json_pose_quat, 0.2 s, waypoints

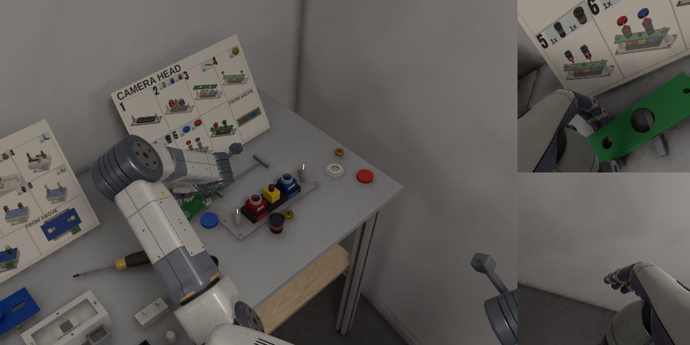R 519 42 274, 0 0 -100, 100 0 0, 96, tips 15 -12 123, 21 106 124, 4 106 125, -13 107 122, -28 104 102. L 112 748 17, 7 3 -100, 62 -79 2, 42, tips 15 -18 124, 24 -75 125, 6 -75 125, -10 -40 62, -21 -39 56. Base. Camera -17 -206 1097, 21 67 -72, 95 -30 0
{"right": {"position": [0.519, 0.042, 0.274], "rotation": [0.000, -0.707, -0.707, 0.000], "gripper": 0.096, "thumb": [0.015, -0.012, 0.123], "index": [0.021, 0.106, 0.124], "middle": [0.004, 0.106, 0.125], "ring": [-0.013, 0.107, 0.122], "little": [-0.028, 0.104, 0.102]}, "left": {"position": [0.112, 0.748, 0.017], "rotation": [0.005, -0.944, -0.328, -0.038], "gripper": 0.042, "thumb": [0.015, -0.018, 0.124], "index": [0.024, -0.075, 0.125], "middle": [0.006, -0.075, 0.125], "ring": [-0.010, -0.040, 0.062], "little": [-0.021, -0.039, 0.056]}, "base": [0.000, 0.000, 0.000]}

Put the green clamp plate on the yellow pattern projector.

{"right": {"position": [0.519, 0.042, 0.275]}, "left": {"position": [0.112, 0.748, 0.018], "rotation": [0.001, -0.946, -0.324, -0.035], "gripper": 0.028, "thumb": [0.018, -0.047, 0.116], "index": [0.023, -0.060, 0.122], "middle": [0.005, -0.060, 0.121], "ring": [-0.010, -0.040, 0.059], "little": [-0.020, -0.039, 0.054]}, "base": [0.000, 0.000, 0.001]}
